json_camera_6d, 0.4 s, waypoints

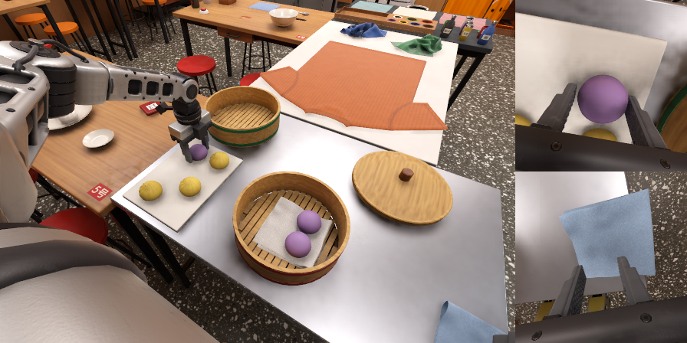R 382 267 358, -14 58 80, 80 54 -25, 40. L -181 -59 742, 0 67 74, 58 -60 55, 60. Base. Head 32 48. Camera 1321, 0 -67 -74
{"right": {"position": [0.382, 0.267, 0.358], "rotation": [0.578, -0.611, 0.541, 0.805, 0.537, -0.252], "gripper": 0.040}, "left": {"position": [-0.181, -0.059, 0.742], "rotation": [-0.812, -0.434, 0.389, 0.583, -0.600, 0.547], "gripper": 0.060}, "base": [0.000, 0.000, 0.000], "head": [0.557, 0.839]}

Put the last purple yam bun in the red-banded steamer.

{"right": {"position": [0.382, 0.267, 0.358], "rotation": [0.578, -0.611, 0.541, 0.805, 0.536, -0.254], "gripper": 0.040}, "left": {"position": [-0.181, -0.059, 0.742], "rotation": [-0.812, -0.435, 0.390, 0.584, -0.600, 0.547], "gripper": 0.054}, "base": [0.000, 0.000, 0.000], "head": [0.555, 0.838]}
